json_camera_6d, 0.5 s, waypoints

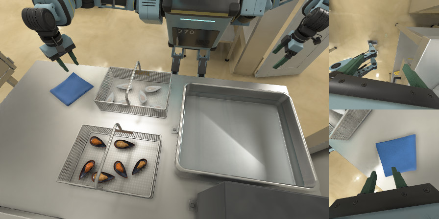R -427 -201 723, 1 53 85, -61 68 -41, 43. L 567 -260 808, -19 46 87, -33 80 -49, 110. Camera 1514, -1 -52 -85
{"right": {"position": [-0.427, -0.201, 0.723], "rotation": [0.792, 0.513, -0.331, -0.610, 0.678, -0.409], "gripper": 0.043}, "left": {"position": [0.567, -0.260, 0.808], "rotation": [0.922, 0.386, 0.003, -0.334, 0.802, -0.495], "gripper": 0.110}}

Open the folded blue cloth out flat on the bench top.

{"right": {"position": [-0.423, -0.151, 0.801], "rotation": [0.797, 0.509, -0.326, -0.604, 0.684, -0.410], "gripper": 0.043}, "left": {"position": [0.566, -0.260, 0.808], "rotation": [0.923, 0.386, 0.003, -0.334, 0.802, -0.495], "gripper": 0.110}}
